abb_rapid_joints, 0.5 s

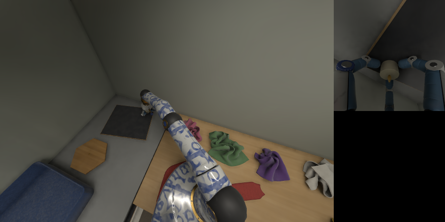R joints -45 84 23 27 -26 58 -54, 519 543 831, 15 17 -98, -35 93 11, 43, tips 0 -30 132, 26 15 132, -25 15 132. Torso joints 590. Base. Head 20 52. Camera 11 177 1607, 58 21 -79, 34 -94 0
MoveAbsJ [-44.8,84.3,22.8,26.8,-25.8,58.3,-53.9], vmax, fine, tool0;
g_MoveTo 43.1;
Set_thumb [0.0,-30.2,132.5];
Set_index [25.6,14.7,132.0];
Set_middle [-25.1,14.6,131.7];
Set_torso [590.1];
Set_base [0.0,0.0,0.0];
Set_head [19.9,52.0];

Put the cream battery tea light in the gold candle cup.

MoveAbsJ [-44.8,83.1,22.7,28.5,-25.2,62.6,-53.0], vmax, fine, tool0;
g_MoveTo 42.3;
Set_thumb [0.0,-29.2,132.5];
Set_index [25.4,15.1,132.6];
Set_middle [-24.9,15.0,132.3];
Set_base [0.3,0.1,0.0];
